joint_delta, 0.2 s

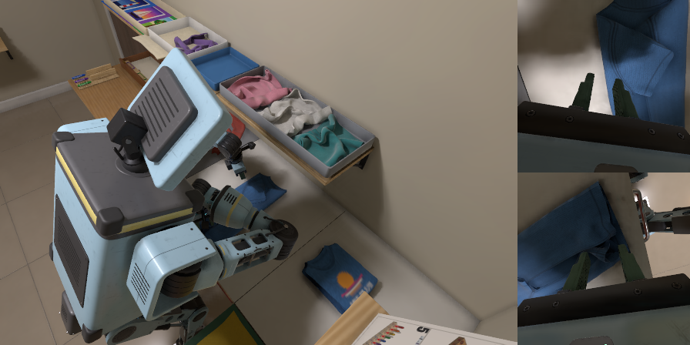R joints 90 12 -94 128 65 -98 35, 253 -5 828, 0 0 -100, -98 17 0, 44. L joints 102 30 -90 105 62 -83 57, 514 101 851, 25 0 -97, -33 -94 -9, 30. Torso joints 417. Base. Camera 1 -578 1831, 44 49 -75, 77 -64 3

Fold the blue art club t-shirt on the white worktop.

R492500504500495494538497 B500500500
